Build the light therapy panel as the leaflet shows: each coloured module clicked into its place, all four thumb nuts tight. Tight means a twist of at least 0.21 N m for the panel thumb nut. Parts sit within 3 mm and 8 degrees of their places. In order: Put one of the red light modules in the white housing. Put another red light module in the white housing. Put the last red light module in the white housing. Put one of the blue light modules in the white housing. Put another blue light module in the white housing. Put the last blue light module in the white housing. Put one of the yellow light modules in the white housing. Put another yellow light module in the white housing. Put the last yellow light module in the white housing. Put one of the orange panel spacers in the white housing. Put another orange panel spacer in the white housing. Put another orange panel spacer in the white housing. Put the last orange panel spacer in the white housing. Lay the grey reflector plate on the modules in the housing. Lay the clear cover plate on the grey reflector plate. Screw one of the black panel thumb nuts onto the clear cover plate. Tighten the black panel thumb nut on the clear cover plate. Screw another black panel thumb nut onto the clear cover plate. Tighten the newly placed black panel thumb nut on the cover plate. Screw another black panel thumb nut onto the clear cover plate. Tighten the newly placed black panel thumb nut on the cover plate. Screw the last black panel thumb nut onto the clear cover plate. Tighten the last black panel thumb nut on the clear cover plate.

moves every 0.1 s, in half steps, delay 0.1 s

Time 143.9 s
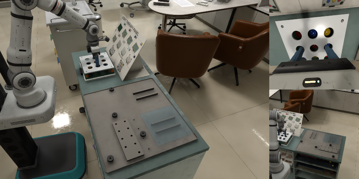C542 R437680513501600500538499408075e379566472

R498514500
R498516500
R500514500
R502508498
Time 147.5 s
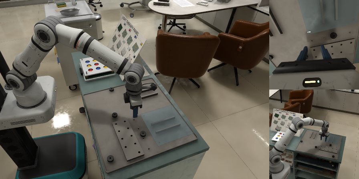C542 R500677398501600500526500403046e416586430

R548508410500502500500
R536518429
R521524457498502498500
R508516485
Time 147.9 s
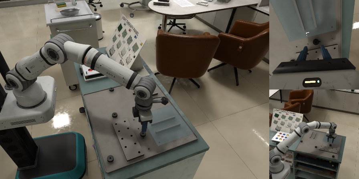C542 R509680381501600501525501403046e425599420

R502504496
R500500500500500500500
hold
hold
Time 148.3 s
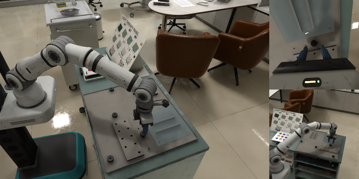C542 R510681380501600500524500403046e427601419

R502520500
R504542500
R504550502
R502540502
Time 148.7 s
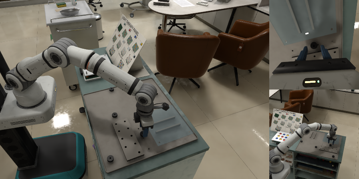C542 R510687380501600500524500403046e428603418

R498528502
R498518500
R498508500
hold
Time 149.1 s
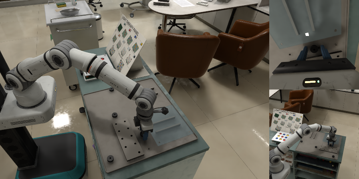C542 R510693380501600500524500403046e429605418

hold
R500498500500500500460
R500498500500500500460
R500500500500500500460
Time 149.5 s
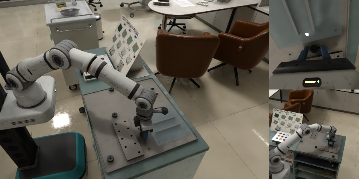C542 R510693380501600500524500403041e429605418

R500500504500500500463
R501504508
hold
R500500500
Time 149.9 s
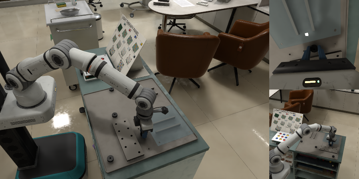C542 R510692380501600499524499403025e429605418

R500482500
R496462504
R482458532
R469470564
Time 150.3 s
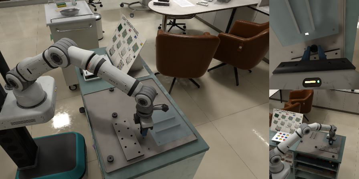C542 R510688381501600500524499403025e428603419

R460484583
R456492588
R454498590
R454500590
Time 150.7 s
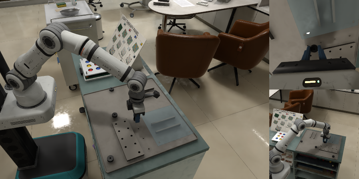C542 R501685399502600499524499403025e421591428

R454500588
R458500584
R468510566
R479524543
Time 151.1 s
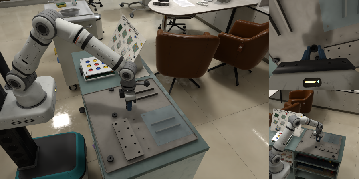C542 R491685418502600499524499403025e413582437

R490534519
R495534507
R498524500
R500512498500500500521
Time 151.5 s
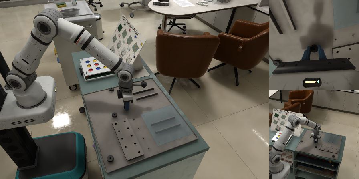C542 R489692422501600500524499403025e413582439

R500504498
hold
hold
hold
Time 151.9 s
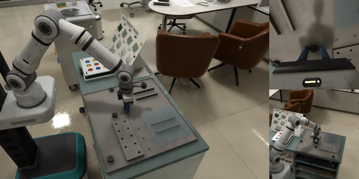C542 R489693422501600500524499403045e414582439

hold
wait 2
R500474498
R500448496
R498430496499500494500
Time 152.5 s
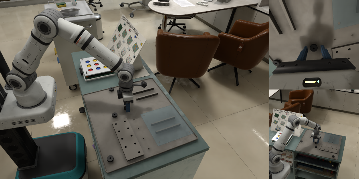C542 R489687421501600499524499403046e412580439

R498428496497498488540
R504440496489490477540
R511456491482480466540
R516464482475472463539
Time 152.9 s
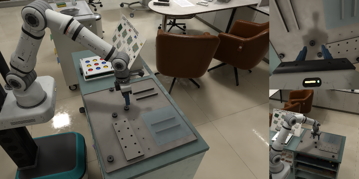C542 R490675420514599494529490405056e404575441

R519466474470470465500
R522476467468468470500
R524488465468464472500
R525494459470462471500
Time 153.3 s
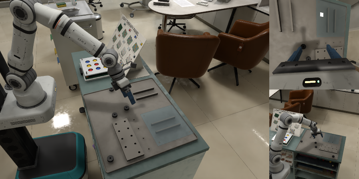C542 R495669415541589480544462419090e394569443

R525496457474462471500
R525498457475460473500
R525498457475460473500
R525496459476460471500
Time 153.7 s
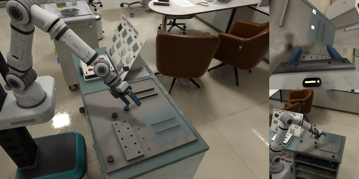C542 R501667406565574480554437444090e392568440

R527494458476458471500
R525496459476458471500
R526498461478458470500
R526498465482458470500
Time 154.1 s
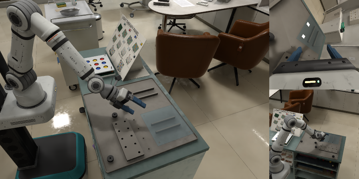C542 R508666397585552495550416478090e397572430

R526498467486456469500
R525498469488454469500
R521498469490456467500
R517502472490460469500
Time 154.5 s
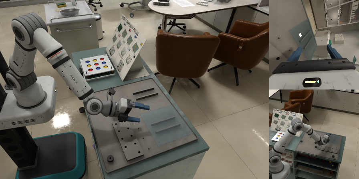C542 R513665391592532521533406501090e404582416

R513508476491464473500
R510522481496476482500
R506532485499488492500
R505524493500494496500
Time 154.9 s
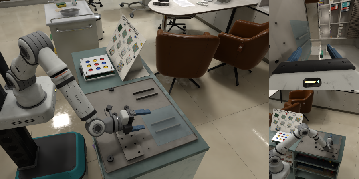C542 R515668387591521537519402509090e409590407

hold
hold
hold
R506516501
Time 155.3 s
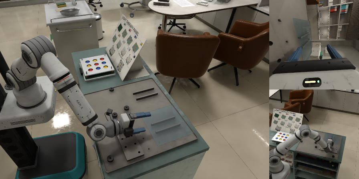C542 R515670387590520538518402510090e411594404

R515534504500502500500
R525534507
R529522511
R529510511
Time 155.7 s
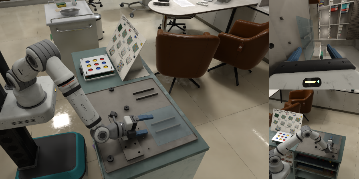C542 R520676388590520538518402510090e416599404

R527504511
R525502509
R523500509
R515498506
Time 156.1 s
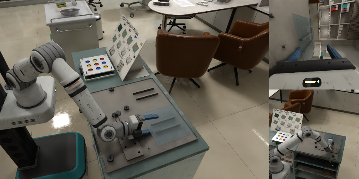C542 R525677390590520538518402510090e418600405

hold
hold
R498500500502500500460
R500500500502500500460
R500500500500500500460
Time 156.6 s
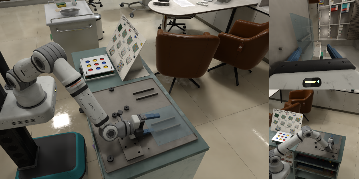C542 R526677391590520538518402509090e419601405

R500498500500500500460
R498498500500500500460
R500500500500500500460
R500500500500500500460
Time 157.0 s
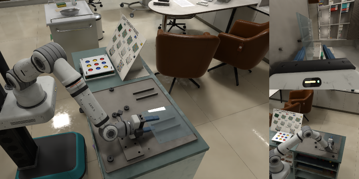C542 R526677391590520538518402509057e419601405

R500500500500500500460
R500498500500500500460
hold
hold
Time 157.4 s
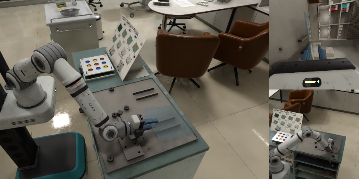C542 R527677391590520538518402509022e419601405

hold
hold
hold
R498496500
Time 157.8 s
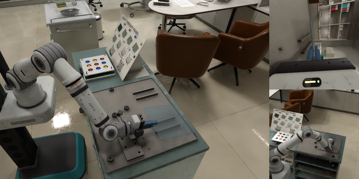C542 R527677391590520538518402509004e419601406

R498482500
R498466500
R498458500
R496462500
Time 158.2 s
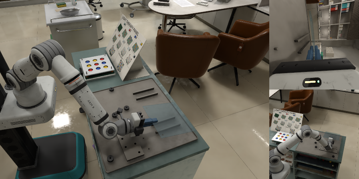C542 R526672391590521538519402509004e417598407

R498476500
hold
hold
hold
hold
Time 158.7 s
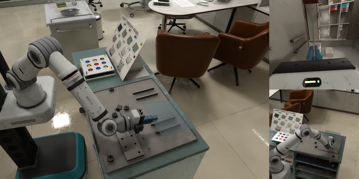C542 R526669391590521538518402509004e416596408

hold
B497500500
B490500500
B480500500
B470500500
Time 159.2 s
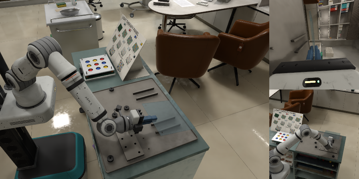C542 R524669391590521538519402509004e414596407

B461500501
B454500501
B448500501
B445500501
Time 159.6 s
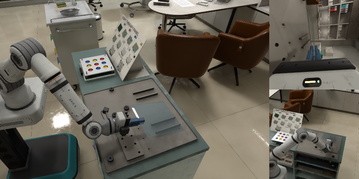C542 R508669387590521538518402509004e398596403

B444500501
B445500502
B449500502
B456500502
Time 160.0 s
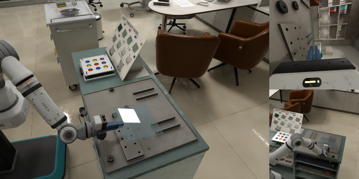C542 R485669382590521538518402509004e375596398

B464500502
R502500500 B472500502
B483500502
hold
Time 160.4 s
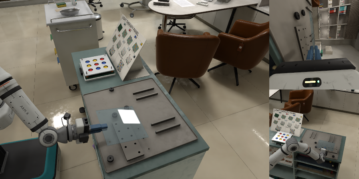C542 R469669378590520538518402509004e359596395

hold
hold
hold
R491496523 B500500500
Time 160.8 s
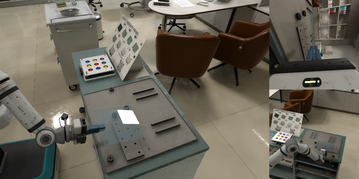C542 R468669378590521538518402509004e358596394

R482496552502500496500
R471494582
R467496599502500496500
R464494605503500494500
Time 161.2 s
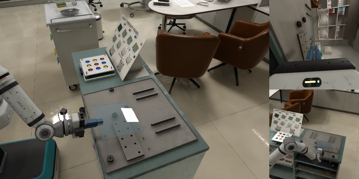C542 R464668388591519537517402509004e356592399

R462492603
R464492601502498496500
R464494603501498494500
R462496605503500494500
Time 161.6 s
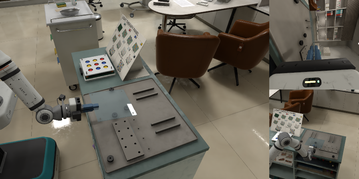C542 R456667410591516537514401508004e354584411

R460498605
R460496605502498496500
R462496603502498496500
R464498603502500496500
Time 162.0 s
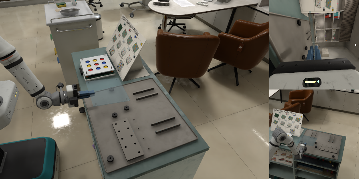C542 R447667433592512537511401506004e352580423

R464500605502500496500
R464498603502498496500
R463498597502498496500
R463498597502498496500
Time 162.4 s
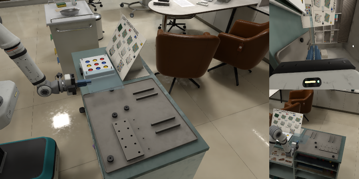C542 R439666456592510537508401506004e351578436

R464502601
R462504603502498498500
R460506603502500496500
R462504603502500496500
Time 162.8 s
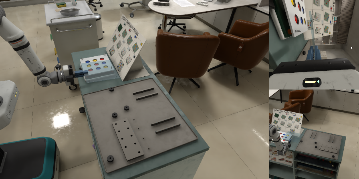C542 R431667477592508537507400505004e349577450

R466502601
R472502588502498498500
R476506573
R483510558
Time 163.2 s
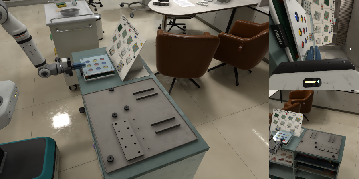C542 R424668498593506537505400504004e345579466

R485512546
R491508527
hold
hold
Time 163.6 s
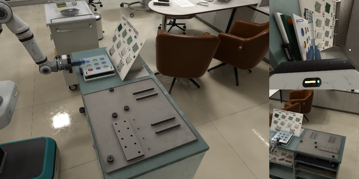C542 R421670509592506538505400504004e344581473

hold
R502502498500502498500
R504508498502504496500
R504508500
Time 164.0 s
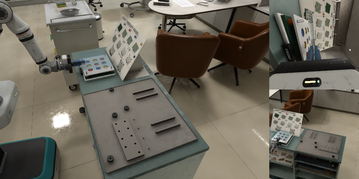C542 R421671508593506537505400504004e344582473

R502506502
R498504500
R498506502
R498506502
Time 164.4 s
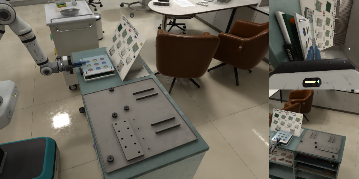C542 R421673508593505536504400504004e346584475

R498506500
R498504500
hold
hold
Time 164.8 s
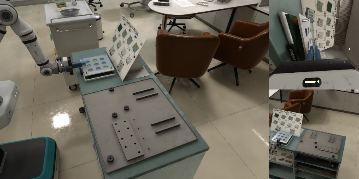C542 R421674509593505536504400504004e347585476

hold
R500502500
R500508500
R500508500
R500506500
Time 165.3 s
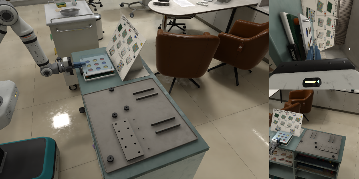C542 R421675509593505536504400504004e348586477

hold
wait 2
R500498500
R500498500500500500514
R500498500500500500505
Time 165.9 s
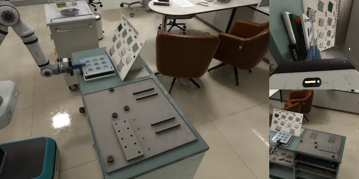C542 R421676509593505536504400504004e349586477

hold
hold
hold
R494498497
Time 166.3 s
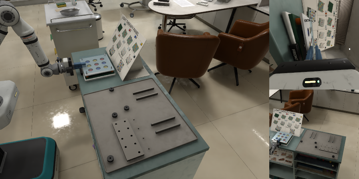C542 R421676509593505536504400504007e348586477

R485496496
R477498493
R473500489
R473500489
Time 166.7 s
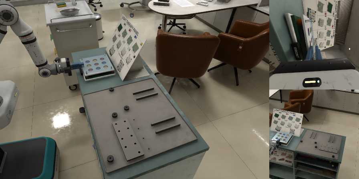C542 R418676507593505536504400504007e347586477

R473500489
R475498491
R481492492
R490468497
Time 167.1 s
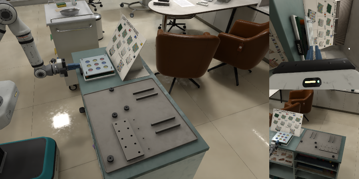C542 R412675505593505536504400504007e345584477

R498446498
R505430489506502497500
R515428476510504497539
R534454450506510513500
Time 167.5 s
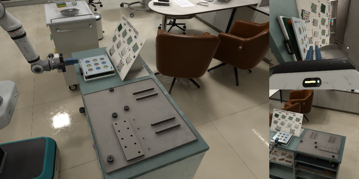C542 R412663503594503535503400501007e338577471

R554484425498514536500
R564502412495516547500
R568508407494516549500
R566516410494514551500
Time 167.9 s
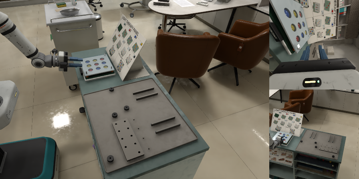C542 R425660487593527526528404500035e329568456

R562518410494512551500
R560518410492510553500
R558516411492510555500
R556514409494510555500
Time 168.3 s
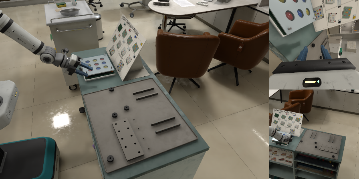C542 R440664468577562516562422501046e327566446

R552512409494510553500
R551516405492510553500
R553518407492508553500
R556518411494506555500
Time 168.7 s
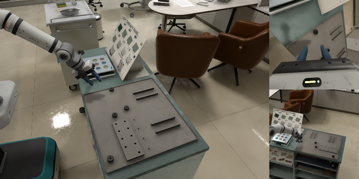C542 R453668448548588508588452499046e339571441

R556516415494506553500
R555516419496506549500
R553514421497504543500
R557512419496506531500
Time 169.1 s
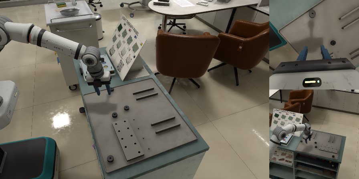C542 R467674427508600504600492496046e369594433

R561510418496510517500
R549520436497508506500
R532534460498504500500
R516526482500502498500
